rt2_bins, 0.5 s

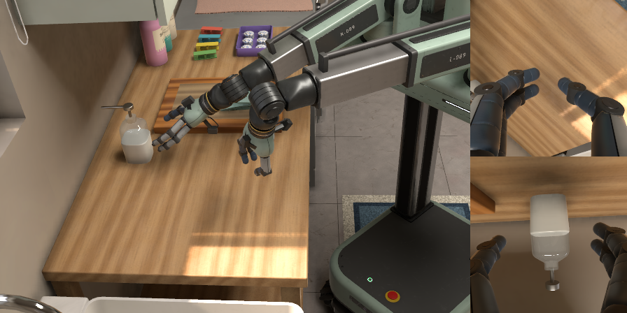R 681 -415 88, 61 -59 -53, 70 71 1, 109, tips 0 -64 146, 12 63 147, -12 63 147. L 635 -83 137, -7 -35 -93, 18 91 -36, 23, tips 0 20 145, 12 -19 147, -12 -19 147. Camera 1302 800 1051, -45 -64 -62, -77 63 -9

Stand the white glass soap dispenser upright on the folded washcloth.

0 159 100 115 126 129 128 63 128 129 127 128 124 128 128 125 128 128 128 128 128 128 128 209 128 128 128 128 128 128 128 128 128
